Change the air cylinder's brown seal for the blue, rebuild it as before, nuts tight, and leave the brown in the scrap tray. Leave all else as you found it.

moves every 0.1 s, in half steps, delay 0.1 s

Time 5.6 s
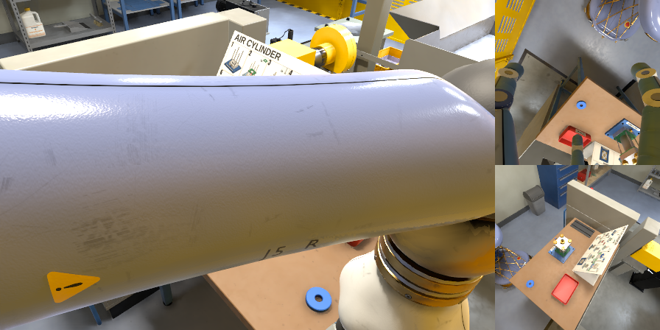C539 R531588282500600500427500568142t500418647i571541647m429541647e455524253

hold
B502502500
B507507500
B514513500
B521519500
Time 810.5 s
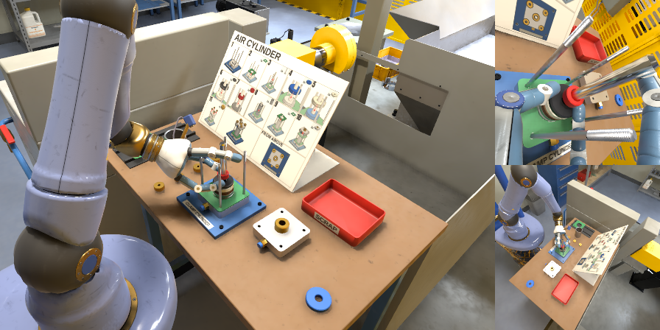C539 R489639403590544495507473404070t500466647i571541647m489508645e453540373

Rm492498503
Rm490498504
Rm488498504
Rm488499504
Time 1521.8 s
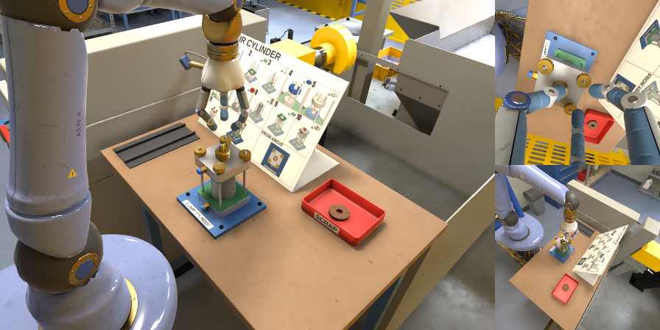C539 R491609416500600499581500559035t500474646i522513647m478513646e451528348

R501510510502468500500
R500512504500480500500
R500514502500492500500
R500514502
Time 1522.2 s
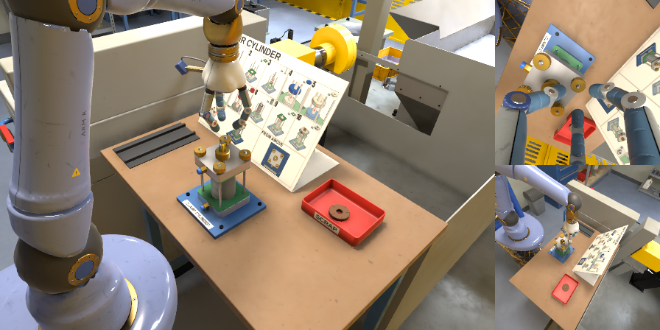C539 R491612417500600500568500573035t500474646i522513647m478513646e452529349

R500514500
R500514498
R502512498
R502512500
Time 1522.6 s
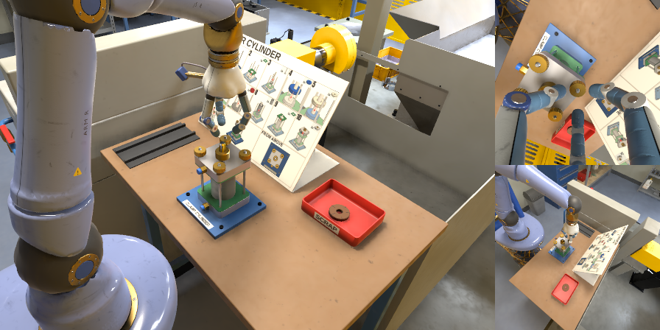C539 R491615417500600500568500574035t500474646i522513647m478513646e452529350

R500512500
R498512500
R498512500
R498510500
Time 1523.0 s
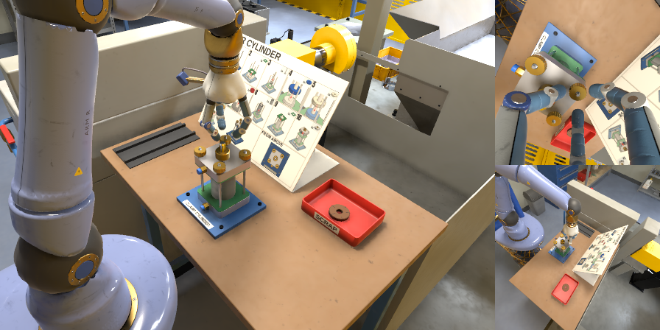C539 R491618417500600500568500574035t500474646i522513647m478513646e453529350

R500510500
R500510500
R500508500
R500506500
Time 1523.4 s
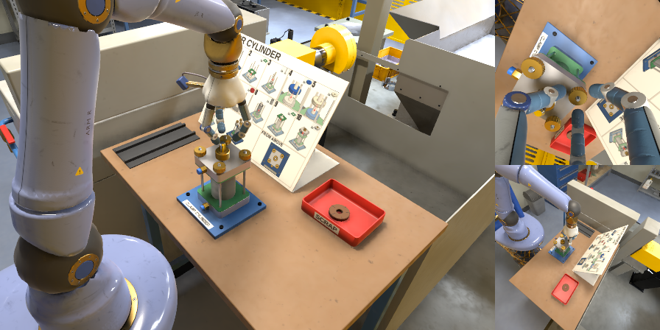C539 R491620418500600500568500574035t500474646i522513647m478513646e453530351

R500506498
R500506498
R502504498
hold
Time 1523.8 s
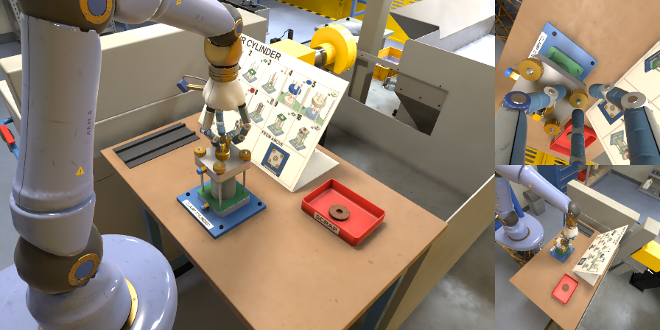C539 R491621417500600500568500574035t500474646i522513647m478513646e453530351

R500500500
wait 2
Rt500501501i498499500m501499501
Rt500504501i495497500m503498501
Rm504497500
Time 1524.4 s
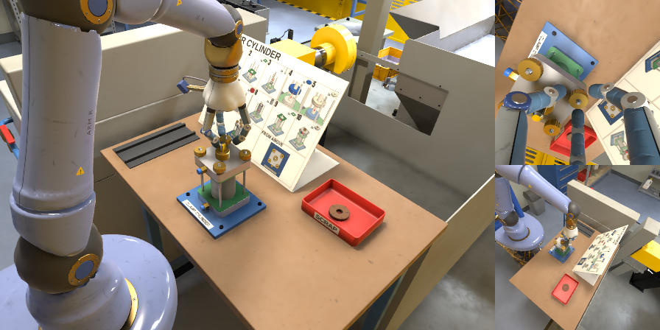C539 R491621417500600500568500574032t500476647i521512647m479512647e453530351

Rt500501499i499499499m502499499
Rt500509496i489494495m511493495
Rt500518492i478488488m521487488
Rt500526486i469482478m531482478
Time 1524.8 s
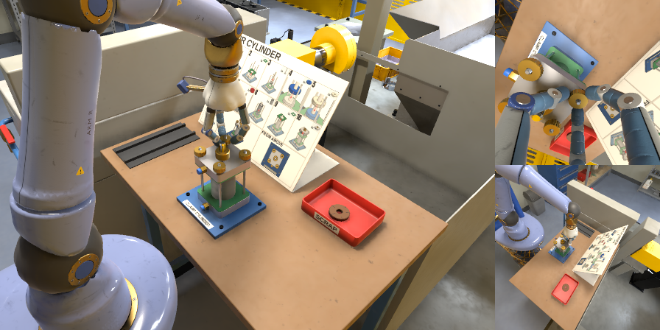C539 R491622417500600500568500574021t500483645i517509646m483509646e453530351

Rt500526484i466481473m534481473
Rt500523486i468483476m532483476
R500498500500512500500t500520489i471485480m528485480
R500498500500526500500t500518490i473487482m527486482
R500498500500532500500t500517491i474488483m525486483
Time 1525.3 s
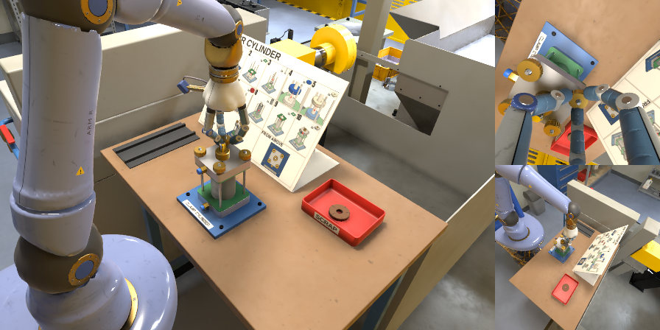C539 R491622417500600500572500569019t500484644i517508645m484509645e453530351

R500498500500534500500i474488484m524487484
R500500500500534500500t500516492i475489485m524487485
R500500498500534500500
R500500498500534500500t500514493i477488486m522488486
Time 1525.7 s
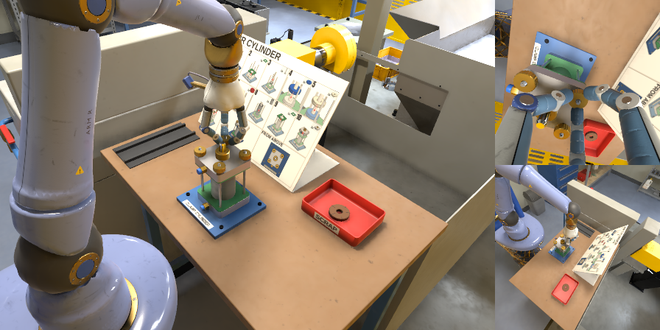C539 R491622417500600500587500548018t500485644i517508645m484509645e453530352

R502500500500534500500t500513493i478489487m521488487
R502498500500534500500t500512494m520489488
R502498500500534500500t500512494i479491489m519490489
R502498500500534500500i480491489
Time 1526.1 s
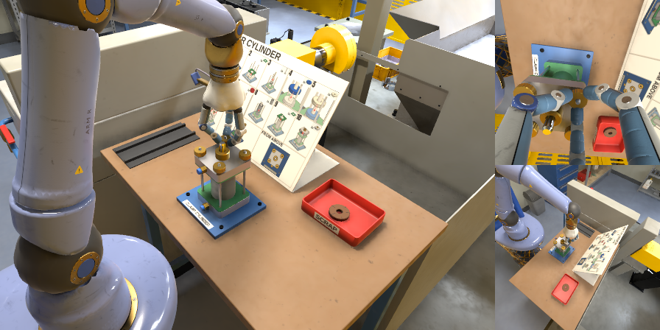C539 R491622418500600500597500524019t500484644i517507645m484508645e453530352

R502498498500534500500t500512494i480492489m518490489
R500498500500532500500t500511494i481492490m517491490
R500498500500532500500t500511495m517491491
R500498500500520500500t500510495i482493491
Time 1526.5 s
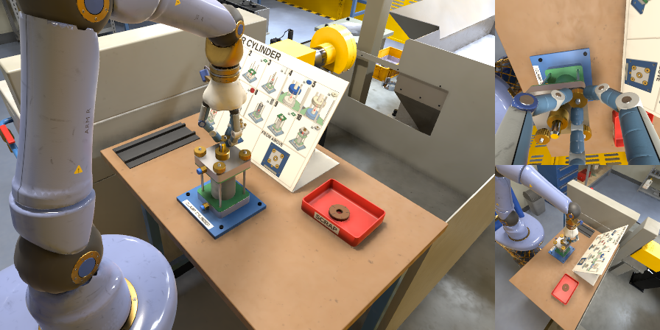C539 R491622418499600500600501499019t500484645i517507646m484508645e452530353

Rm516491491
hold
Ri483493492m516492492
Rt500507497i487494494m513494494
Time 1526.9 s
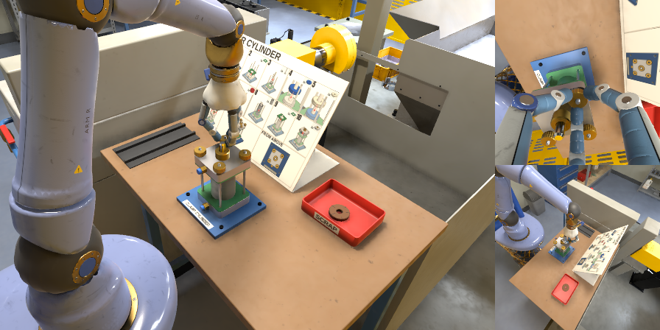C539 R491621418499600500600501493020t500484645i517508646m483509646e452530353

Rt500503499i495498498m505498498
Rt500499500i500500499m499500500
R502498498500502500500t500499500i501501500
Rt500498500i501501500m499501500
R500500500t500498500i501501500m498501500
Rt500497500i503502500m497502500
hold
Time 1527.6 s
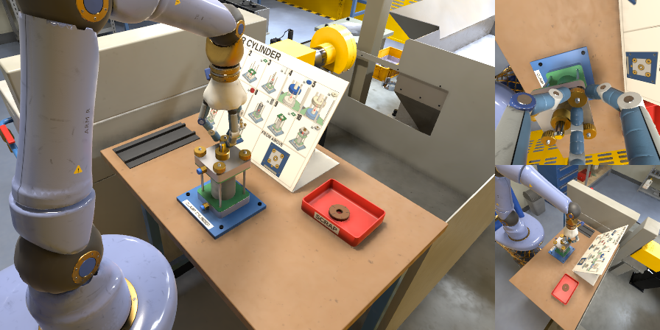C539 R491621418499600500600501492025t500480645i519509646m481510646e452530353

Rt500497500i502502500m498502500
Rt500497500i501502500m498502500
R500500500500496500500t500497501
R500500498500464500500t500497501i501502500
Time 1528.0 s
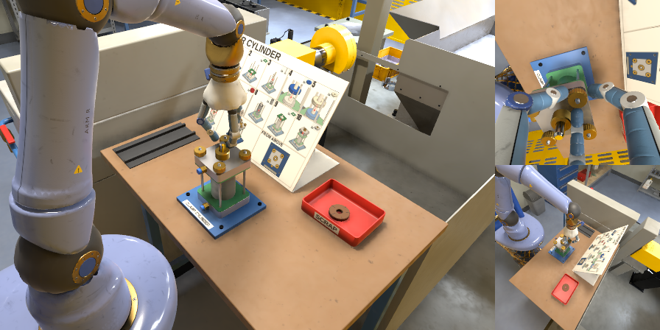C539 R491621418499600500600501493032t500477645i522511646m479512646e452530353

R500500498500430500500
R500500500500412500500
R500500500500406500500
R500500500500408500500
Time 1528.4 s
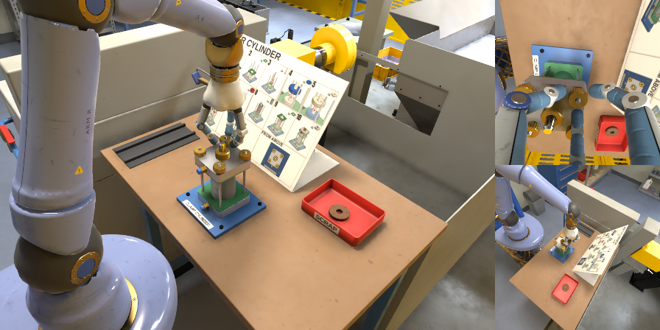C539 R491621417500600500589500545035t500474646i523513646m478512646e453530352

R500498500500414500500
R500498500500446500500
R500500500500480500500
hold
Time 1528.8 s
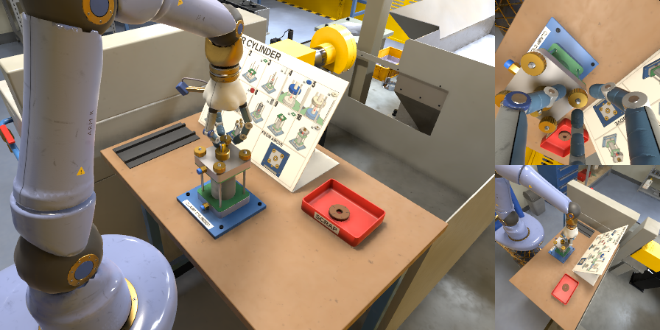C539 R491621417500600500556500583035t500474646i523513646m478512646e454530351

hold
Rt500502500i499499500m501500500
Rt500504500i497498500m504498500
Rt500504500
Rt500504500i496498500
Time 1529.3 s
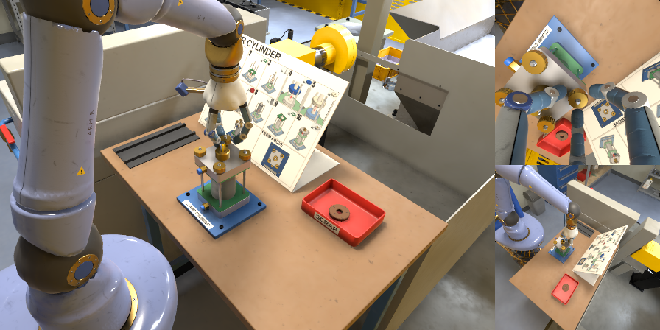C539 R491621417500600500556500583031t500477646i521512646m480512646e454530351

Rt500503500i496498500m503498500
Rt500503499i496498499m504498499
Rt500513494i484491491m517490491
Rt500521489i475485483m525485483
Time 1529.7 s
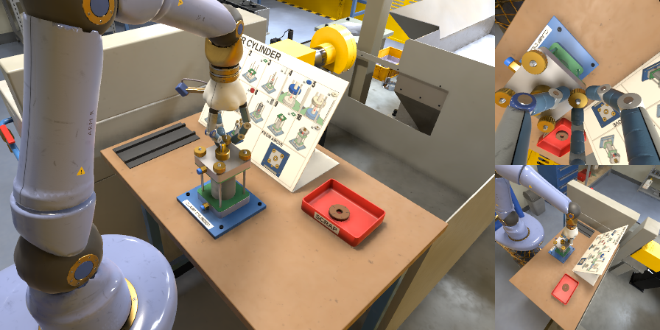C539 R491622417500600500556500583022t500481646i517510646m484509646e454530351

R500498500500502500500t500519490i477486485m523486485
R498498500500514500500t500518491i478487486m521488486
R498498500500526500500t500517491i479488487m520488487
R498498500500532500500t500515492i481489489m518490489
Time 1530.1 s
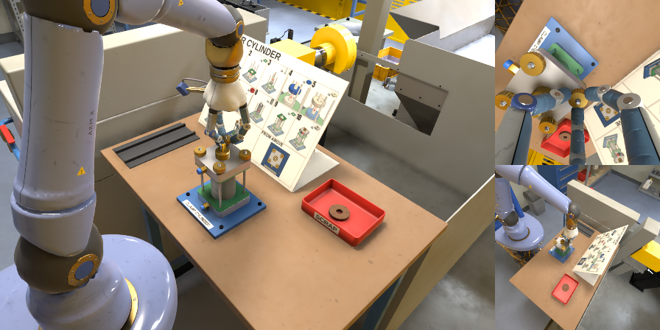C539 R491622417500600500564500577020t500482645i516510645m485509645e454530352

R498498500500534500500t500512494i484490491m515491491
R500498500500536500500t500513494i483489491m516490491
R500498500500534500500t500515492i480488488m519488488
R500498500500534500500t500516492
